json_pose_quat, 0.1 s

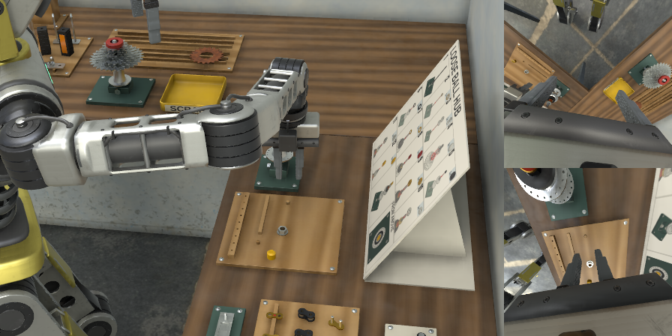R 503 -133 92, 1 0 -100, 90 -43 0, 26. L 319 121 324, 0 0 -100, 0 100 0, 110. Base. Camera 1 -1300 1046, 28 75 -60, 93 -36 -3
{"right": {"position": [0.503, -0.133, 0.092], "rotation": [0.000, 0.846, 0.534, 0.003], "gripper": 0.026}, "left": {"position": [0.319, 0.121, 0.324], "rotation": [0.000, 0.000, -1.000, 0.000], "gripper": 0.110}, "base": [0.000, 0.000, 0.000]}

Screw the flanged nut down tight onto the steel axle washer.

{"right": {"position": [0.486, -0.161, 0.066], "rotation": [-0.002, 0.758, 0.653, -0.001]}}
